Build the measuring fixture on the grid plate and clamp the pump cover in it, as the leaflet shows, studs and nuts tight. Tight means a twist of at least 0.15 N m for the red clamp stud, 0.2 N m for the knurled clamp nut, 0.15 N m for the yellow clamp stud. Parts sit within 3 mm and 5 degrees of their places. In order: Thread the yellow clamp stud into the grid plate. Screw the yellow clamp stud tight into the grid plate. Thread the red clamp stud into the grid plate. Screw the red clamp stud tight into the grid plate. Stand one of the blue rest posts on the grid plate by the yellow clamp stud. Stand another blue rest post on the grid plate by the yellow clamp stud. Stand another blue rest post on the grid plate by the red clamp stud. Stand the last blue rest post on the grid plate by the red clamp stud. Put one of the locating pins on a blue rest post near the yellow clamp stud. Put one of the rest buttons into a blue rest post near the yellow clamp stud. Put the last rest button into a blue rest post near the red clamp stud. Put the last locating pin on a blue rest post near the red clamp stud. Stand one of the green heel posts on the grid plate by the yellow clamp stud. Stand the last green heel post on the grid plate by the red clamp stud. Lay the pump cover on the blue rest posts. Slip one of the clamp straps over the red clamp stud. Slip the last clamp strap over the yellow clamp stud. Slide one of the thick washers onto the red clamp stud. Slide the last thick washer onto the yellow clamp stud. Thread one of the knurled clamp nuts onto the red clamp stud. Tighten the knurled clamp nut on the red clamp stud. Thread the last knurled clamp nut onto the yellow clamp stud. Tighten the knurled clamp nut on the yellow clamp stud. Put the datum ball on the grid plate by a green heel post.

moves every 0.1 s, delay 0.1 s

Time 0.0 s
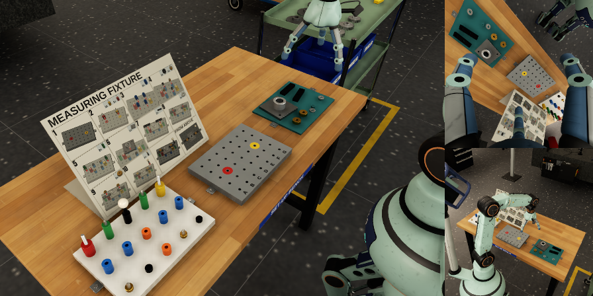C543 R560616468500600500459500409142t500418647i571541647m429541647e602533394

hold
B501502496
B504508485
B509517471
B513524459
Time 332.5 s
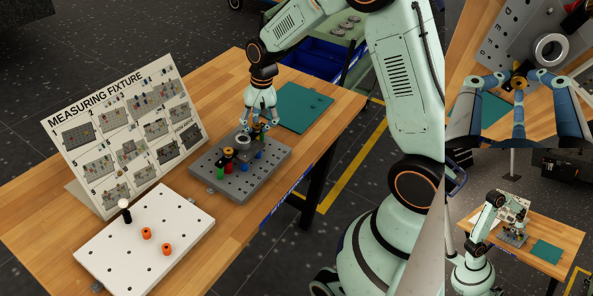C543 R524670455500600500407500537035t500475646i522513647m478513647e562547405

R500500500500445500500
R500499500500444500500
R500500500500443500500
R500500500500443500500
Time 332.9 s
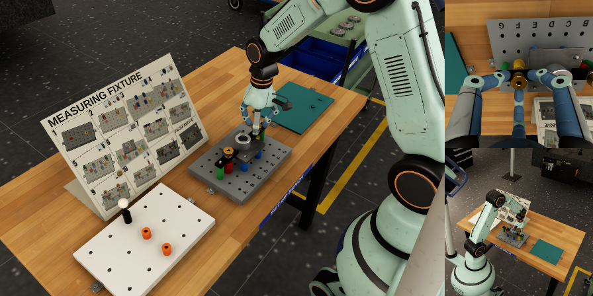C543 R524670455500600500416500446035t500475646i522513647m478513647e562547405

R500500500500445500500
R500500500500449500500
R500500500500467500500
hold
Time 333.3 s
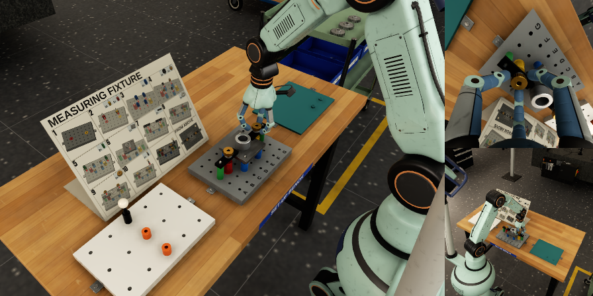C543 R524670455500600500469500405035t500475646i522513647m478513647e562547405

hold
hold
Rt500504500i496498500m505497500
hold
Ri496498500m505497500
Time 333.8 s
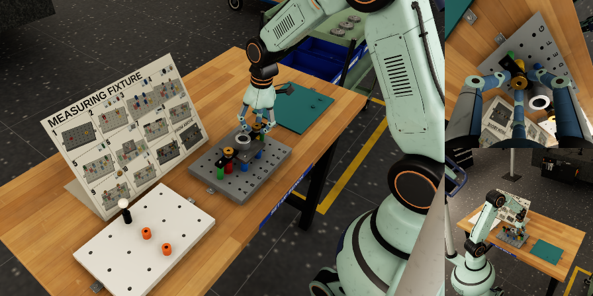C543 R524670455500600500470500404031t500476646i521512647m480512647e562547405

R500500500501501500500t500504501i496497500m505497500
R500500500500507500500i499500500m501499500
R500500500500516500500t500501500i498499499m503498499
R500501500500532500500t500509495i486493493m514492492
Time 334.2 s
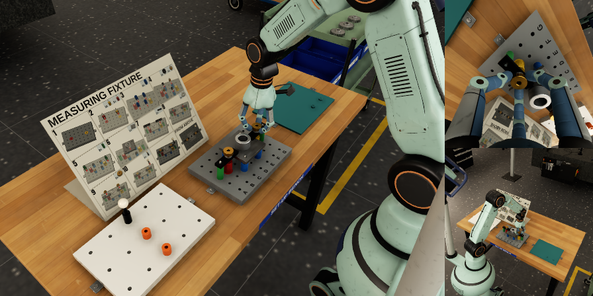C543 R524669455500600500463500407026t500479648i519511647m482511648e562547405

R500501500500546500500t500518490i476487485m525485484
R500500500500553500500t500523486i470484479m530482478
R500499500500554500500t500522487i471485480
R500499500500554500500m528482480
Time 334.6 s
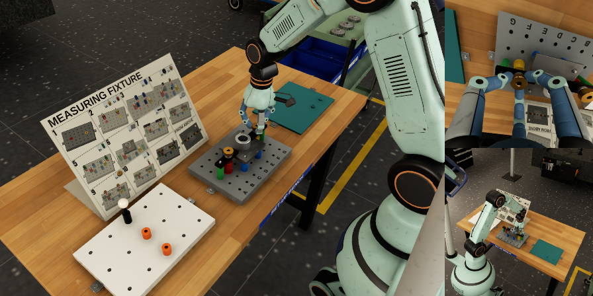C543 R524670455500600500408500461021t500481645i517509646m485510646e562547405

R500499500500554500500t500521488
R500499500500554500500
R500499500500554500500
R500499500500553500500
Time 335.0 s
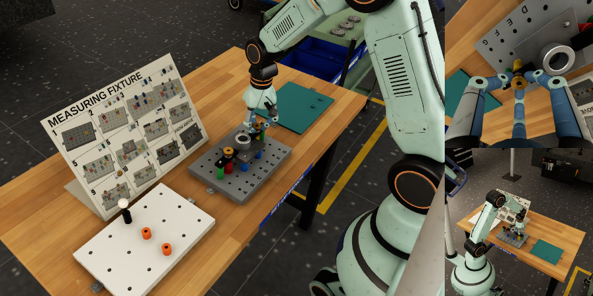C543 R524670455500600500408500539021t500481645i517509646m485510646e562547405

R500499500500555501500
R500499500500554501500
R500499500500554500500
R499499500500554500500i470486481m527481480
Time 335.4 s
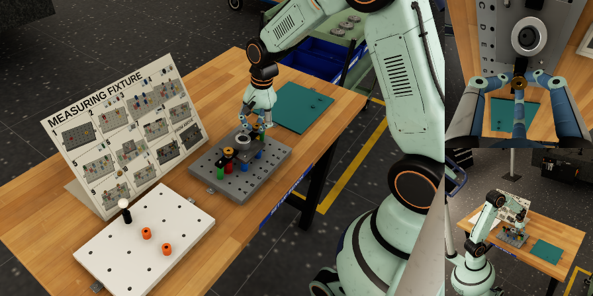C543 R524670455500600500465500594021t500481645i517509646m485510646e562547405

R499499500500555500500
R499499500500555500500
R499499500500553500500
R499499500500544500500
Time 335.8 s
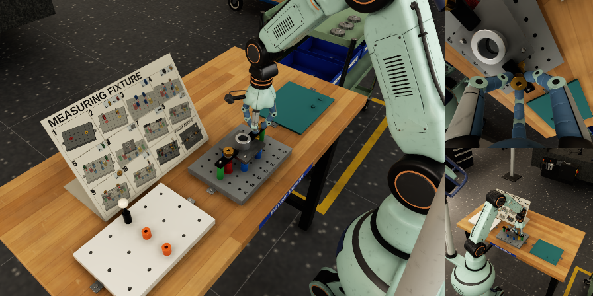C543 R524670455501600500535500594021t500481645i517508646m485510646e562547405

R500499500501536500500
R500499500501531501500t500522488i470488481m527480480
R499499500500530501500
R499499501500530500500
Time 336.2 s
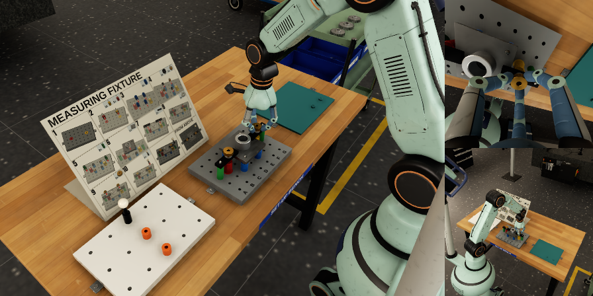C543 R524670455500600501578500562021t500481645i517508646m485510646e562547405

R499499501500530500500
R499499501500530500500
R500499501500529500500m526478479
R500499501500522500500
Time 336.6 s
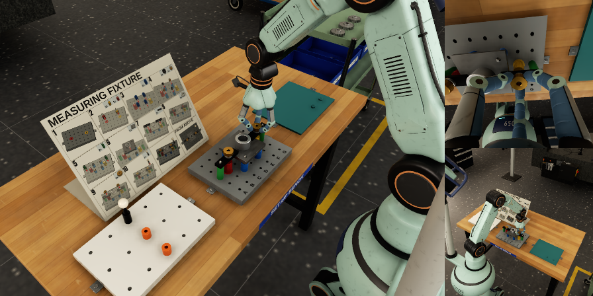C543 R524670455501600500598500518021t500481645i518508646m485511646e562547405

R500499501500515500500i469490481m525477480
R500500501501511500500
R500500501501510500500
R500499501500511500500
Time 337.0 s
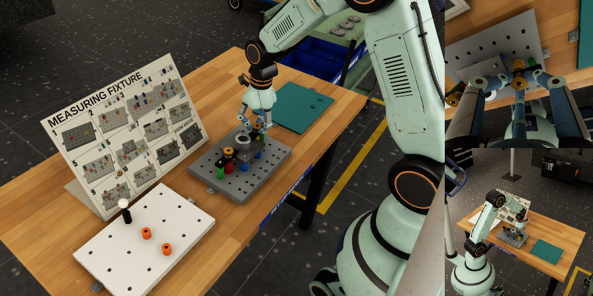C543 R524670455501600501600499499021t500481645i518508646m485511646e562547405

R500499501500511500500i468491480m524476479
R500500501500510501500
R500500501500510501500
R500499501500510500500
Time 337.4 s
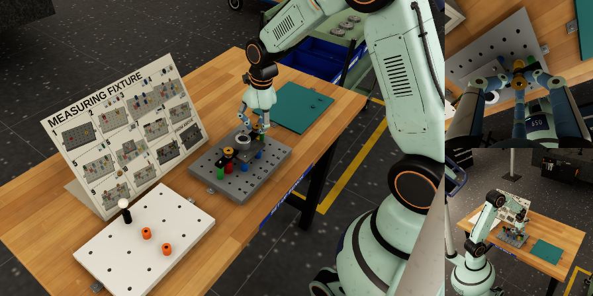C543 R524670455500600500599500484021t500481645i517508646m485511646e562547405

R500499501500510500500i468492481m524476479
R500500501500511500500
R500499501500511500500
R500499501500510500500
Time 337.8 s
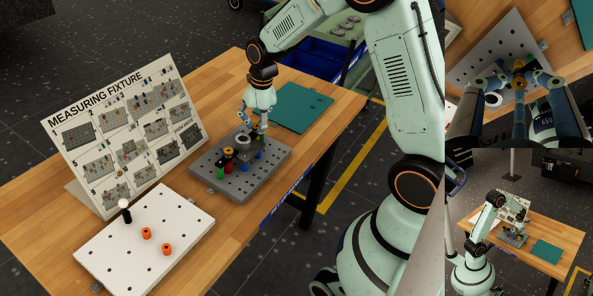C543 R524670455500600500595500470021t500481645i517508646m485511646e562547405

R500500501500510500500t501522488i467492480m524475479
R500500501501511500500
R500499501501511500500
R500499501500511500500t501522488i467493481m523474479
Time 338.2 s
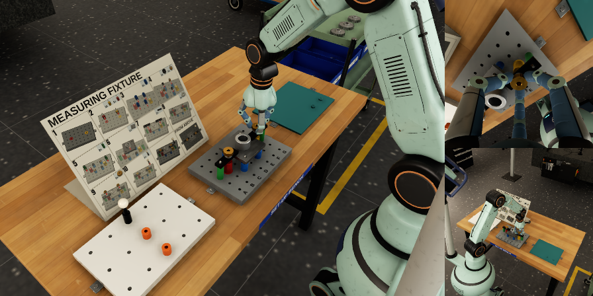C543 R524670455500600501590500457021t500481645i517508646m485511646e562547405

R500500500500500500500
hold
R500500500500498500500
hold
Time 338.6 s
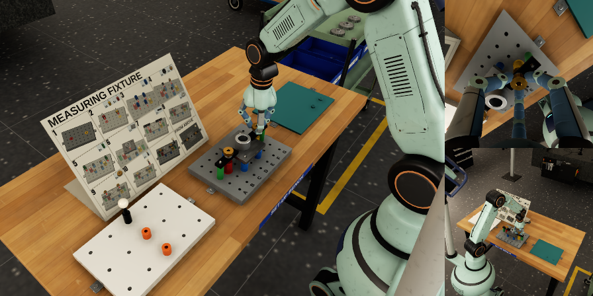C543 R524670455500600501590500457021t500481645i516510646m484510646e562547405

hold
R500499500t501520490i472489483m525479481
Rt500509496i486496494m511490494
R500498500t500499500i501500500m499500500
R499495500t500498500i502502500m498501500
R498488499t500496500i503503500m496501500
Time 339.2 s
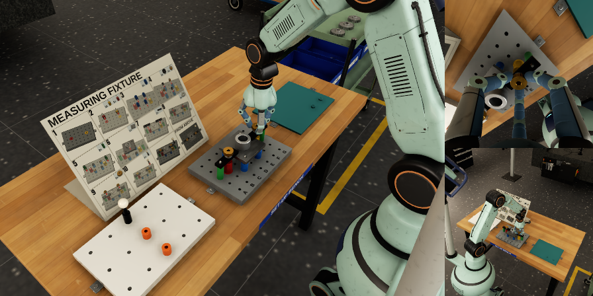C543 R524669455500600500590500456026t500479646i518511647m483511647e562547405

R494480495500499500500t500492500i506504499m492504499
R484477485500495500500t500493501i507504500m492504500
R473478476500488500500i505502501m494503500
R466485470500475500500m498501500
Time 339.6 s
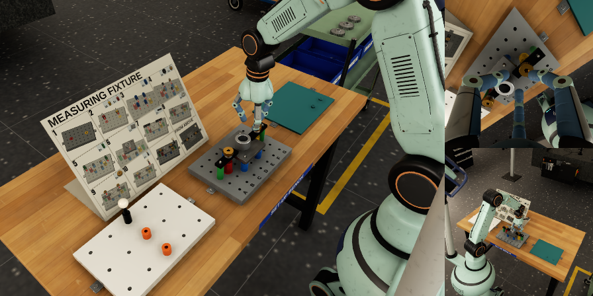C543 R519661451500600501592500461040t500472646i524514646m476514647e564544400

R464491469500463500500
R466495471499459500500
R469497474499458500500
R472497476500458500500
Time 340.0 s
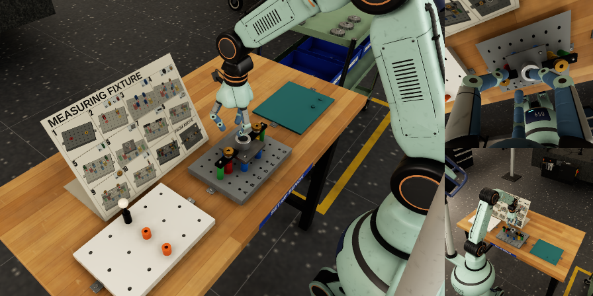C543 R504657438500600501599500514042t500471647i525515647m475515646e560543395

R473497476500456500500
R474497477499456500500
R475498479499458500500
R475498479499457500500
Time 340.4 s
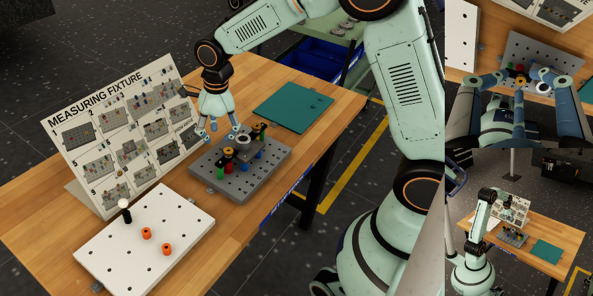C543 R492656428500600501570499572042t500471647i525515647m475515646e555545392

R476498479499458500500
R476498479500458500500
R476497479500457500500
R475497479499456500500
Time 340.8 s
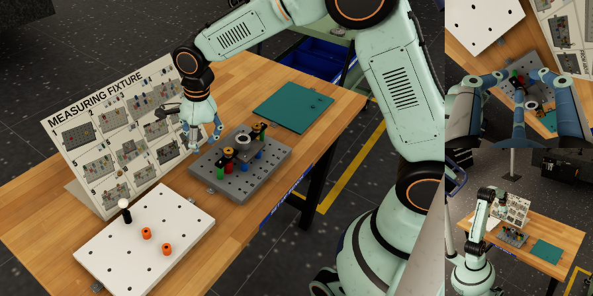C543 R482655419501600501513499599042t500471647i525515647m475515646e550547390

R475497479499457500500
R475498479499458501500
R475498478500458501500
R474498477500457500500
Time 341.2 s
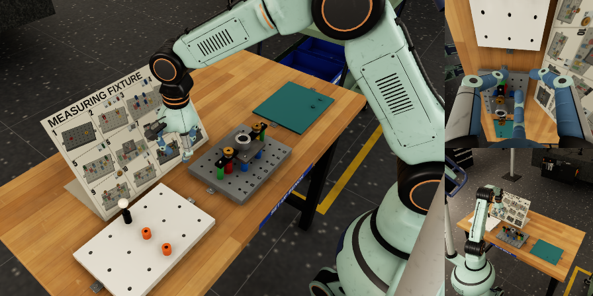C543 R469654409500600500444500583042t500471647i525515647m475515646e543551386

R472498476500457500500
R470500474500457500500
R468502472500458500500
R465506470499460500500
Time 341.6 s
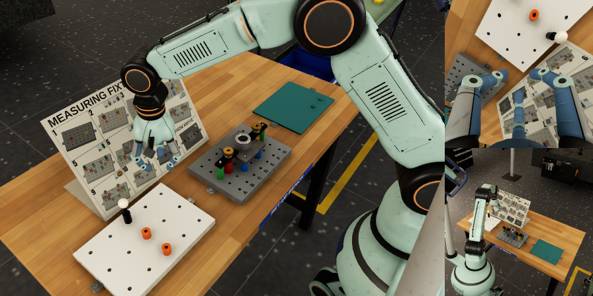C543 R458653400500600501408500539042t500471647i525515647m475515646e537555383

R463512469499465500500
R465523470500479500500
R470533474
R481542484
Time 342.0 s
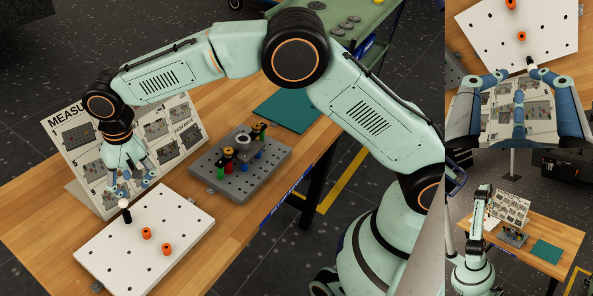C543 R442661387501600500400501499042t500471647i525515647m475515646e524566379

R490547492
R496541498
R499532500
R500519501
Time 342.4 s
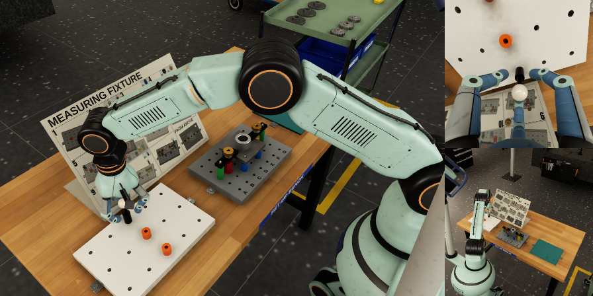C543 R438679384501600500400501499042t500471647i525515647m475515646e516578377

R500508500500500501500
hold
hold
hold
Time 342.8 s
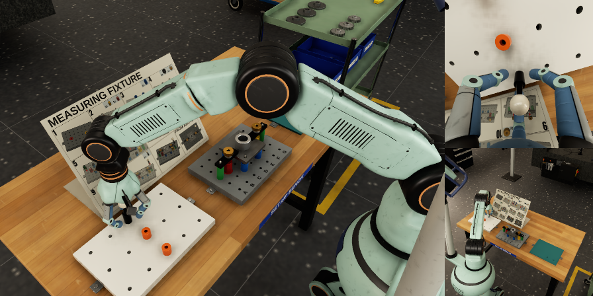C543 R438682384500600500400500499042t500471647i525515647m475515646e515580377

R499501501t500505500i495497500m504497500
R498502501
Rt500505500i495497500
Rt500505500i495497499m504498500
Rt500505500i495497499m504498500
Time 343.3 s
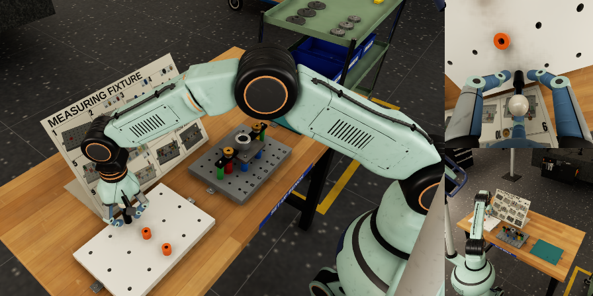C543 R438683384500600500400500499032t500476647i521512647m478512646e515581377

Rt500505500i495497500m504498500
Rt500505500i496498500m504498500
Rt500505500i496498500m504498500
Rt500505500i495497500m504498500
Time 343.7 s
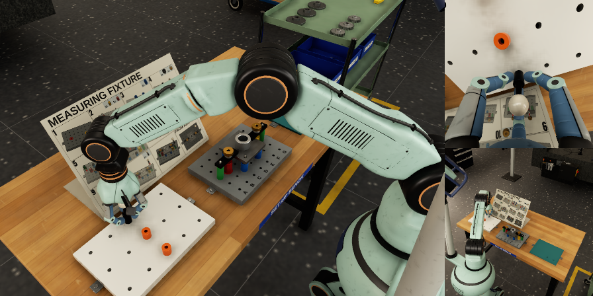C543 R438683384500600500400500499021t500482647i516509647m482510647e515581377

Rt500500499m504497500
Rt500502499i499499499m501499500
Rt500505498i495497497m504497498
Rt500509496i491495494m508496495
Rt500508497i491495496
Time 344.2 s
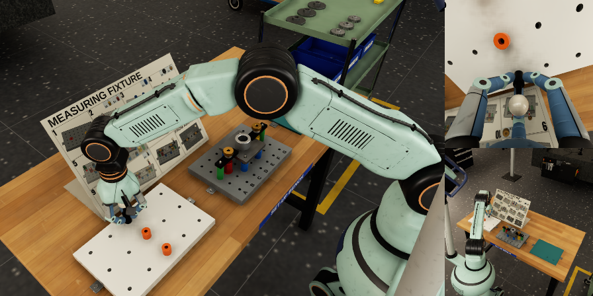C543 R438683384500600500400500499016t500485647i514508647m485508647e515581377

R500496500i492495496
R499491500
R499485500
R501481501
